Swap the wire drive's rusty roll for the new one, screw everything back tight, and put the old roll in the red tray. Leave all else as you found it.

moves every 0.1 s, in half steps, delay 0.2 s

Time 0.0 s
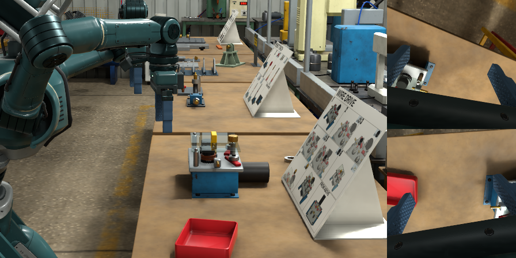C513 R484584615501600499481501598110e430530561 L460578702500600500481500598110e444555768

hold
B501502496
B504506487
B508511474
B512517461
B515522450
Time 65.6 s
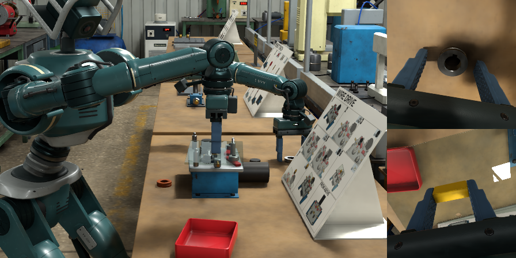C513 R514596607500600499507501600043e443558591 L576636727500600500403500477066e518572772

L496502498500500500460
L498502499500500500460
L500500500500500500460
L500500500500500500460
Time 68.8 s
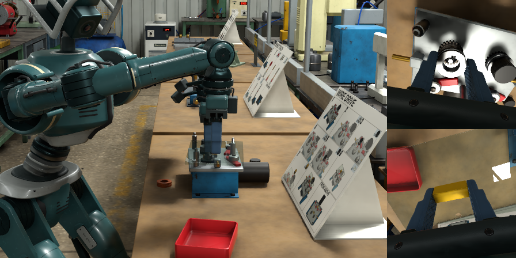C513 R514596607500600499507501600043e443557591 L511612663500600500498500600038e516558738

hold
L502500501
L502502501
L502504501
L500506500
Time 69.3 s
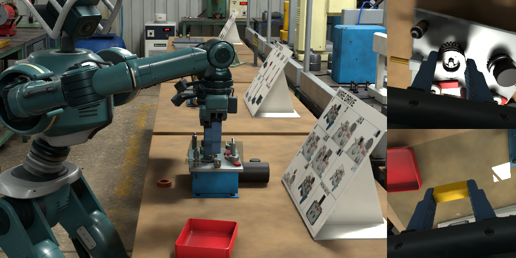C513 R514596607500600499507501600043e443557591 L511613663500600500498500600038e516559738

L500510500
L498514499
L500514500
L500510500
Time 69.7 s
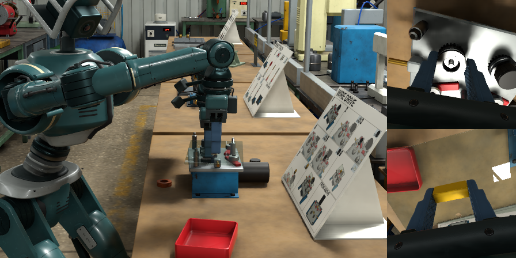C513 R514596607500600499507501600043e443557591 L511615663500600500498500600038e517560738

hold
hold
hold
L500500500
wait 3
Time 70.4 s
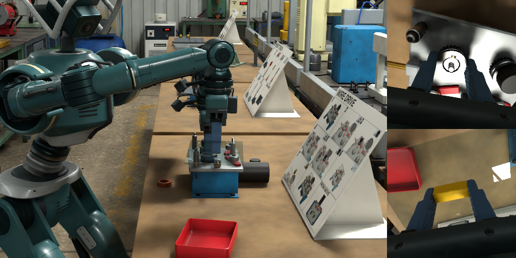C513 R514596607500600499507501600043e443557591 L511616663500600500498500600038e517561737

L500500500500500500514
L500500500500500500513
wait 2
L500488500500496500500
L500456500500484500500
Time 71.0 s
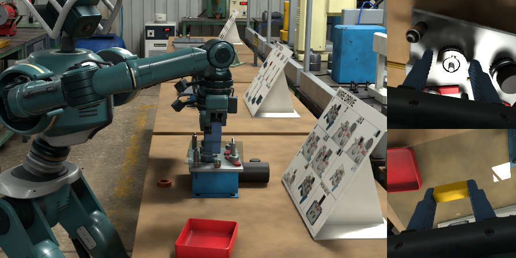C513 R514596607500600499507501600043e443557591 L511616663500600500498500600051e517561737

L507430510500460500500
L522422534500428500503
L537436558500404500500
L549470577500396500500
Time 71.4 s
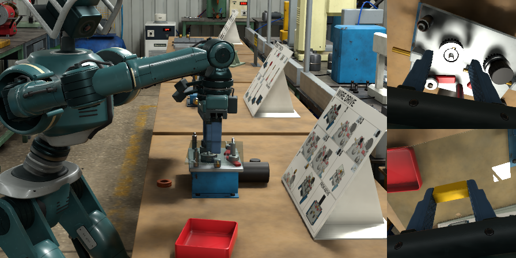C513 R514596607500600499507501600043e443557591 L511608664500600500482500598051e516556738

L556504585500396500496e501492580
L559522584500396500500e500500579
L557528583502396501500e497506575
L556528585500396500500
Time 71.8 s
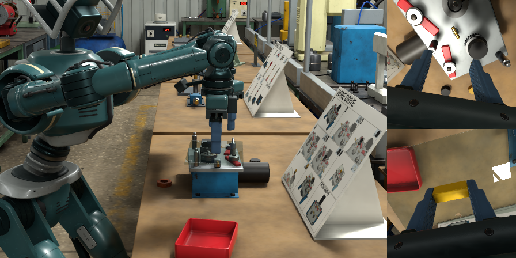C513 R514596607500600499507501600043e443558591 L521600679501600500419501559050e516551754

L555532586500396500500
L555538586500396500500
L554546579500396500500
L549560572500396500500e490520546
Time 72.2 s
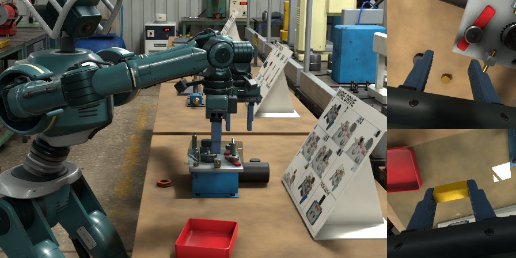C513 R514596607500600499507501600043e443557591 L534607697500600500402500482050e515554770

L539574559502398501500
L527586538502398501500
L515588520501416498500
L507572510501458498500
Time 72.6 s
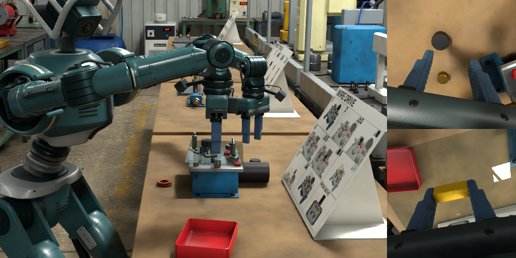C513 R514596607500600499507501600043e443558591 L546620712499600500445500417050e513559781

L501548503
L500522500
hold
hold
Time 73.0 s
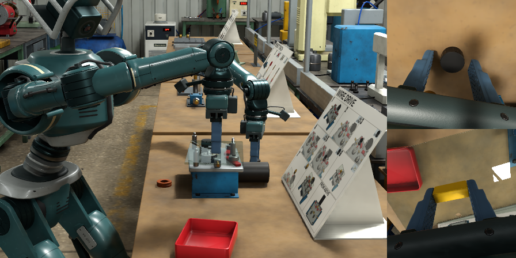C513 R514596607500600499507501600043e443558591 L548636715499600500481500402050e514565781

L503498499500500500490
L505498498498500499460
L503500499498500499460
L500500500500500500463
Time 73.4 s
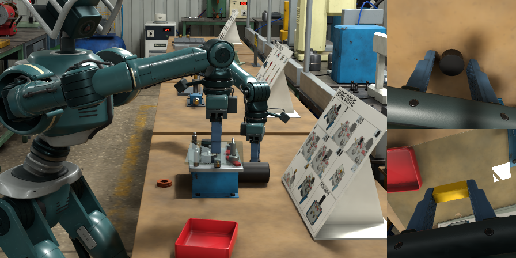C513 R514596607500600499507501600043e443558591 L549636715500600500480500402041e514566781

hold
L500496500500498500500
L500468500500492500500
L499436497500482500500e496470500
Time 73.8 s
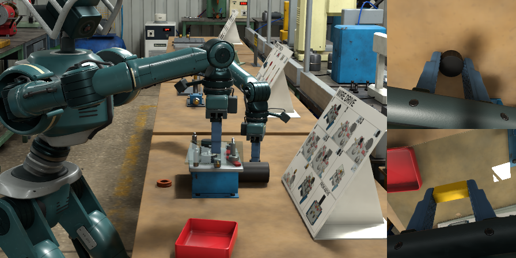C513 R514596607500600499507501600043e443558591 L549636715500600500481500402030e514566781

L494416489500472500500e494460495
L487410481500464500500e494458489
L474412464502460501500
L463422446502460501500
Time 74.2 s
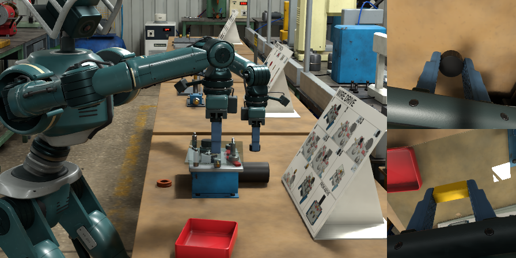C513 R514596607500600499507501600043e443557591 L548622714500600500497500400030e513560781

L454440431500460500500
L448456422500460500500
L443470417499460502500
L442478415499458502500
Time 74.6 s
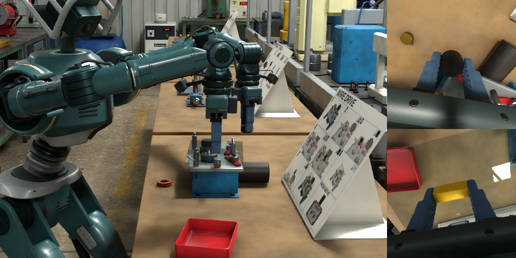C513 R514596607500600499507501600043e443558591 L540606701500600500528500404030e513551774

L444482415500458500500
L444478415498460499500e491466428
L441478416498460499500
L441482416500460500500
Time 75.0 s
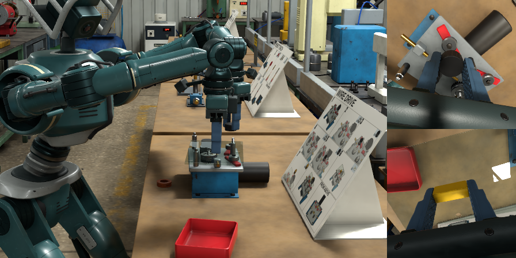C513 R514596607500600499507501600043e443558591 L527601682500600500557500418030e513545759

L445496418500460500500
L451512423498460499500
L466536449497468501500
L483548479499478502500
